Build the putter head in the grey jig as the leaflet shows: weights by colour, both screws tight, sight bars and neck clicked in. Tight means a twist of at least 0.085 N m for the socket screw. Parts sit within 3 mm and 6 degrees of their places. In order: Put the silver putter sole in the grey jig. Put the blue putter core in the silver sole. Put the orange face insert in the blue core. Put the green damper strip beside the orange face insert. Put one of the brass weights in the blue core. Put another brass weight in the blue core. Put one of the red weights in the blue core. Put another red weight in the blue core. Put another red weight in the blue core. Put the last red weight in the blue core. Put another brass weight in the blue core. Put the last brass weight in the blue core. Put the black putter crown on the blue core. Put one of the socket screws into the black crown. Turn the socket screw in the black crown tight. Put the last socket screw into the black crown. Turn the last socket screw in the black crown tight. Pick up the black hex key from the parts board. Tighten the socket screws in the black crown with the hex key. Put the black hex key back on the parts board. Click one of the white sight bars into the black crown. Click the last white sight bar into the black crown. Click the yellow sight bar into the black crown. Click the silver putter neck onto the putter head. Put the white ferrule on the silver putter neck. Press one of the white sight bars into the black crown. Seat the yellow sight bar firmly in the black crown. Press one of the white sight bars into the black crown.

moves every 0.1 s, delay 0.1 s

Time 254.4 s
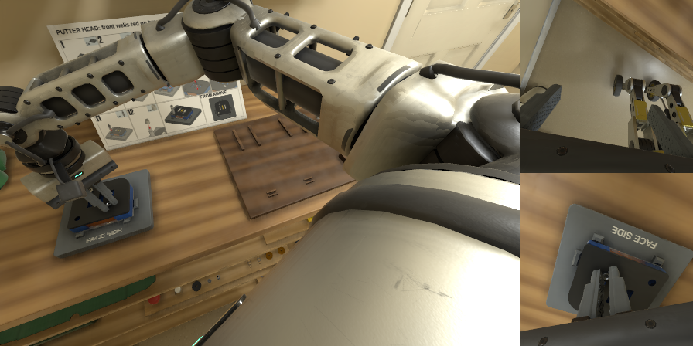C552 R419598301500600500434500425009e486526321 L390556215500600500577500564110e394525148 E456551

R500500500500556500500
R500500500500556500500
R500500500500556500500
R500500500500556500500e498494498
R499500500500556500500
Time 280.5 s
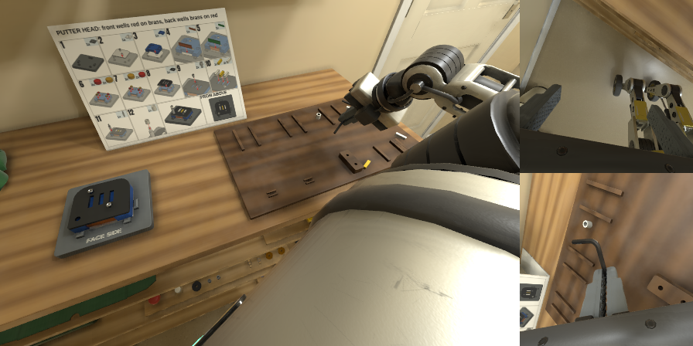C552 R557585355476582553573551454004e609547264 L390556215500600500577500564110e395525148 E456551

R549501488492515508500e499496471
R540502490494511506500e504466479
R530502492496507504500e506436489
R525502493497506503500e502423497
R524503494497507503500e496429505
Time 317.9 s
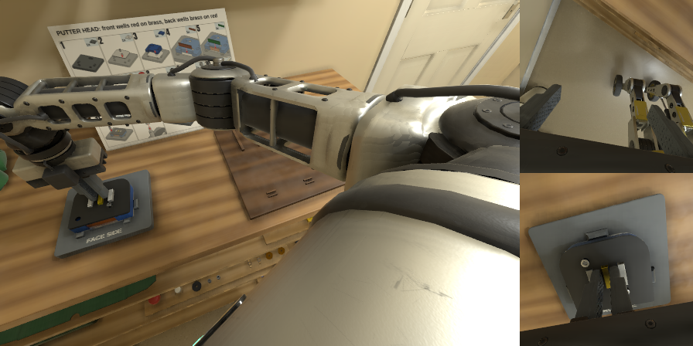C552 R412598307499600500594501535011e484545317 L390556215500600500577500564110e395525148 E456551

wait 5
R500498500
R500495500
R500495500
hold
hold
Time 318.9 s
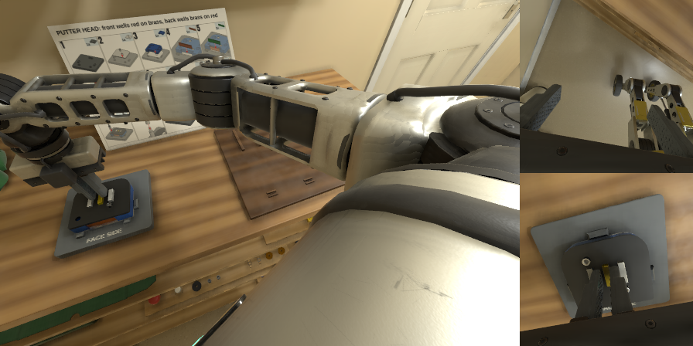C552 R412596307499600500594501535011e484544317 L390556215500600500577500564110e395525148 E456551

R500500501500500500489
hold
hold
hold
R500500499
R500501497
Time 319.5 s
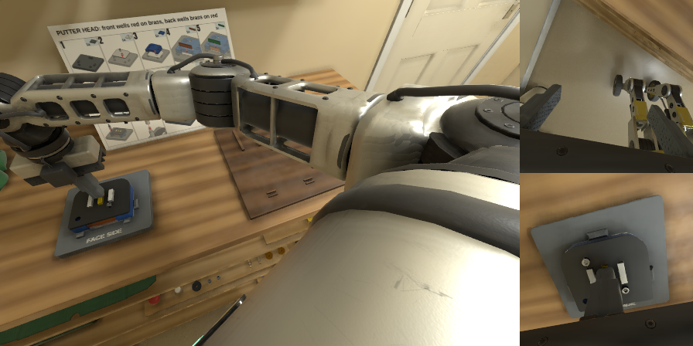C552 R412596307499600500594501535000e484544317 L390556215500600500577500564110e395525148 E456551

R501502496
R501503497
R501505500
R500506500
R500506501
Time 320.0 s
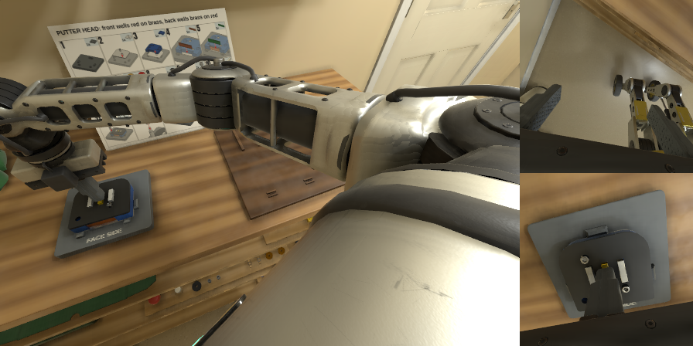C552 R412598306499600500594501535000e484545317 L390556215500600500577500564110e394525148 E456551

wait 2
R500503501
R500501501
R500498501
R500496500501500500518
hold
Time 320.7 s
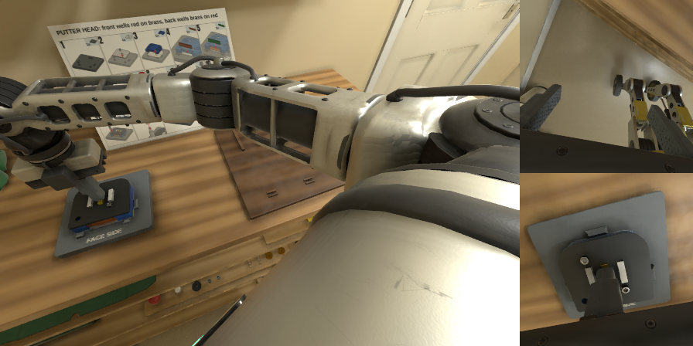C552 R412597306499600500594501535016e484544317 L390556215500600500577500564110e395525148 E456551

R500499500
hold
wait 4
R500494500
R503489500
R515488505
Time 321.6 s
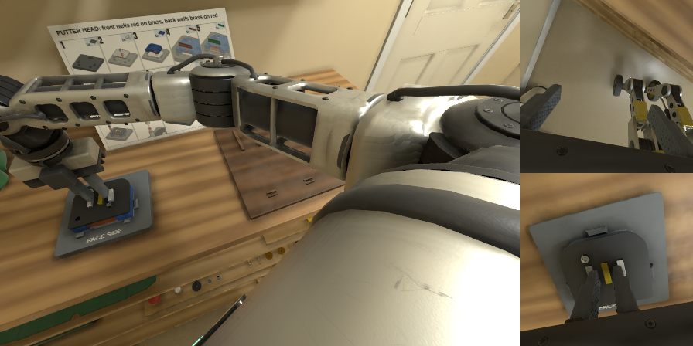C552 R413595306499600500594500535018e484543317 L390556215500600500577500564110e395525148 E456551

R528490512500499500504
R540493518
R547496520499499499500
R549498521499498499500
R549498521
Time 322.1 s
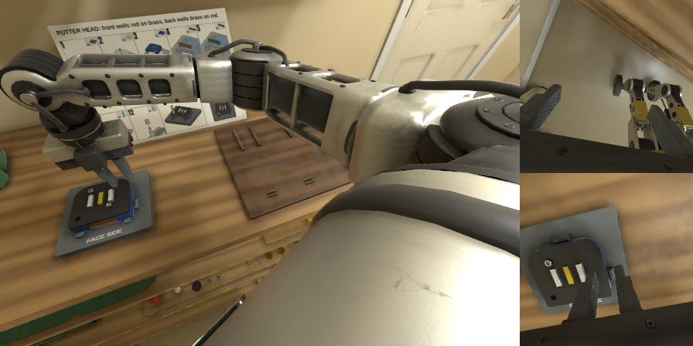C552 R431591314499600500593500537022e504544332 L390556215500600500577500564110e395525148 E456551

R549498521500498500500
R550498521500498500503
R550498520500498499500
R550498519499498499497
R550498520
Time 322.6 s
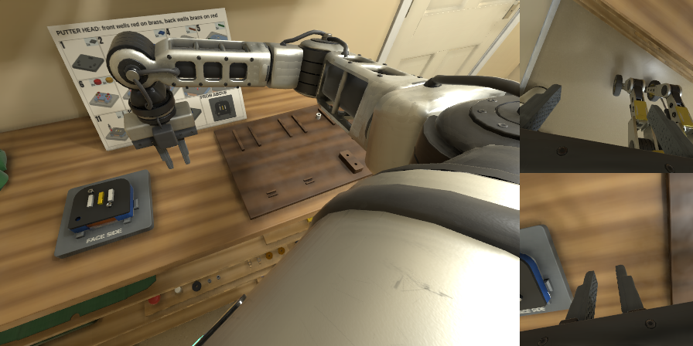C552 R458589325499600501592501540025e532544339 L390556215500600500577500564110e395525148 E456551

R550498521500498499500
R549497521
R548497521500498500500
R548498521
R548498521500499499500
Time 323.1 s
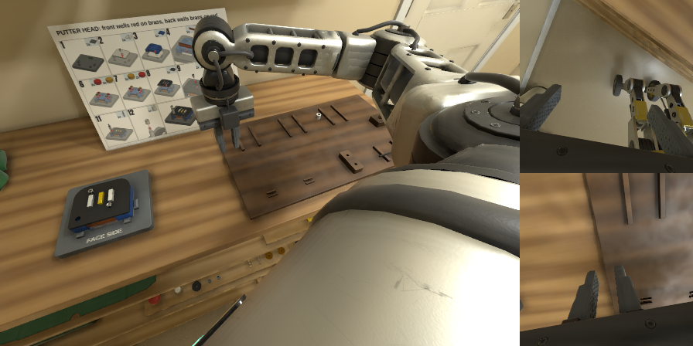C552 R485588337499600500590501543022e560539336 L390556215500600500577500564110e395525148 E456551

R548497521500498499504
R549497521
R550497521500499500500
R550497521500498500500
R550497522
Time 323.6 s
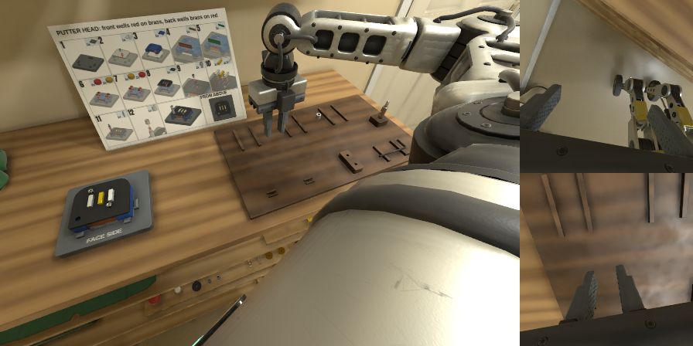C552 R512586348499600500589501546026e583532324 L390556215500600500577500564110e395525148 E456551

R549497522500499499500
R549498521500498499500
R549497520500498500500e520490478
R550497520500498500500e517494480
R549497521e513495483
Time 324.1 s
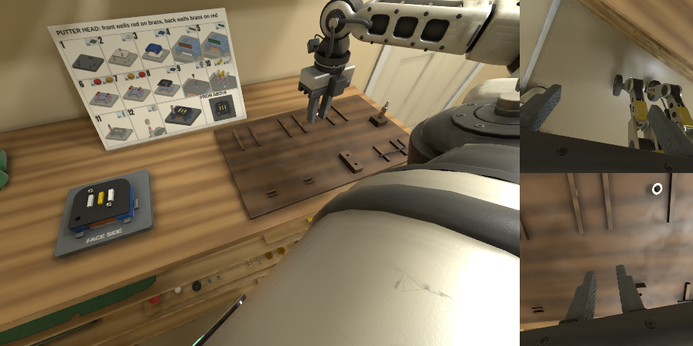C552 R539585360499600500588501548026e595525312 L390555215500600500577500564110e395525148 E456551

R549498521500499500500e509493487
R548499520500498499504
R549498521
R550497522501498500500
R550497521
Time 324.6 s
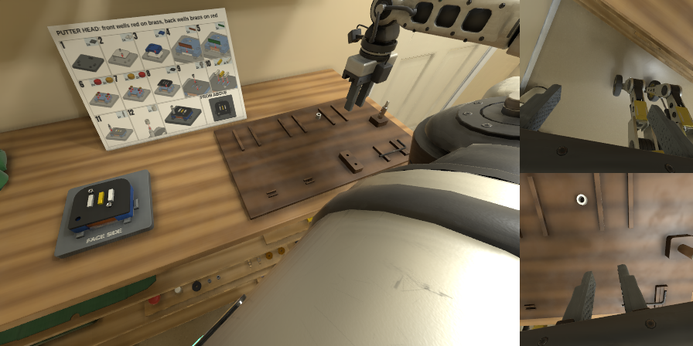C552 R563584370500600500586500551030e598523308 L390556215500600500577500564110e395525148 E456551

R548498520500498499500
R543499518
R535500515500499500500
R522503509500499500503
R511506505
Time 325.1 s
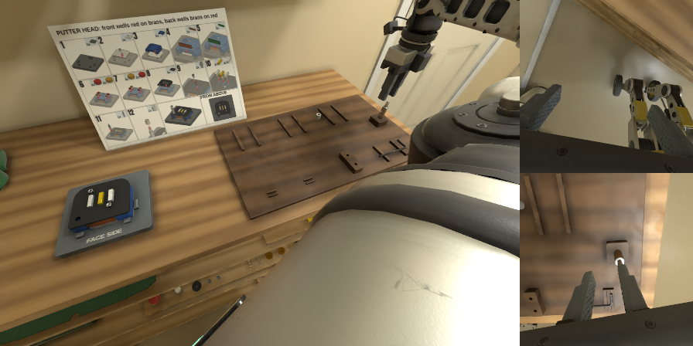C552 R589583381499600499585501553031e597524310 L390556215500600500577500564110e395525148 E456551

R504505502501499499495
hold
hold
hold
hold
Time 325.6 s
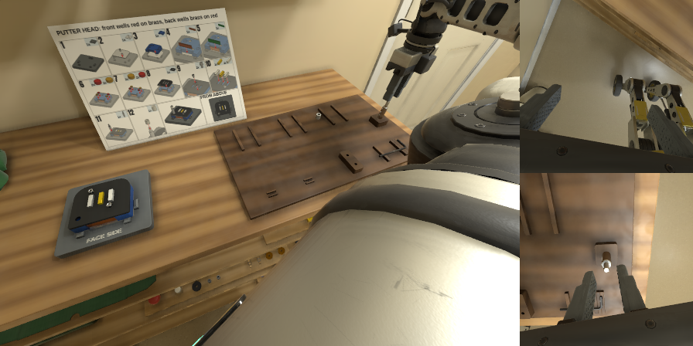C552 R591585382500600500584500554028e597524310 L390556215500600500577500564110e395525148 E456551

hold
R499507500
R499515501
R500520501
R500521500
R500520500
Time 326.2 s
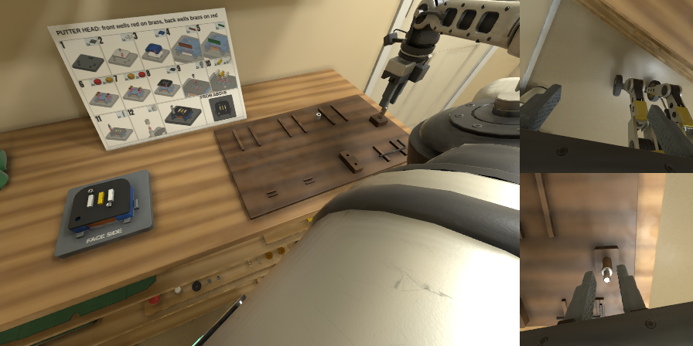C552 R591592382500600500584500554028e596524311 L390556215500600500577500564110e395525148 E456551

R500517500
R500510500
hold
hold
R500499500500500500472
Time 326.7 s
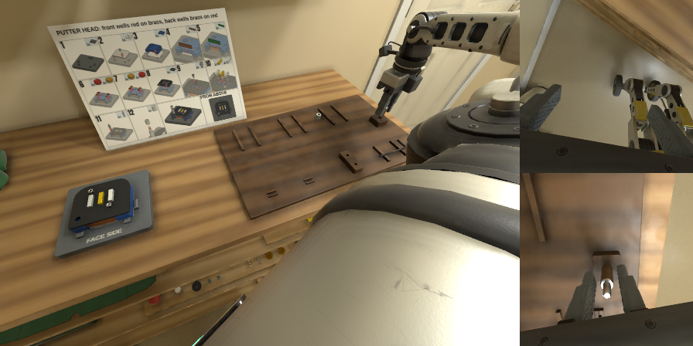C552 R591597382500600500584500554028e595525312 L390556215500600500577500564110e395525148 E456551

hold
R500500500
hold
R500499500
R500495500
R500490500
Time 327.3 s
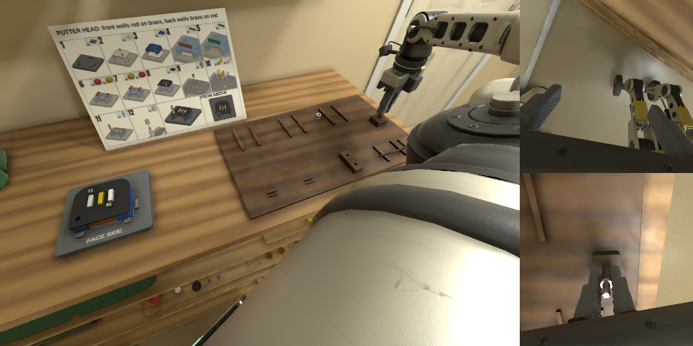C552 R591596382500600500584500554014e595525312 L390556215500600500577500564110e395525148 E456551

R500488500e502501498
R500488500e502503498
R500493500
hold
R500499500
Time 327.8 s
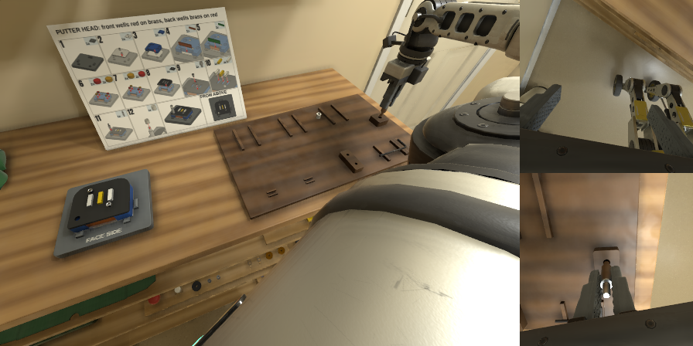C552 R591591382500600500584500554014e596525311 L390555215500600500577500564110e394525148 E456551

hold
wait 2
R500494499
R497489498500498500500
R485486493500496500500
R472486487500494500500
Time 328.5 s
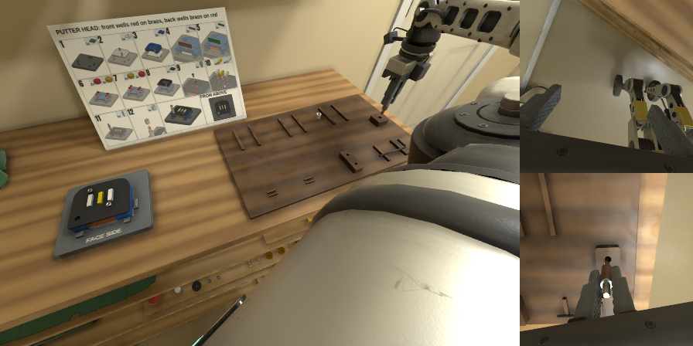C552 R589588381500600500583500556014e596524310 L390555215500600500577500564110e394525148 E456551

R461491481499493500500
R454496478499492501500
R450499477500492501500
R450500477500492500500
R450500477499492500500
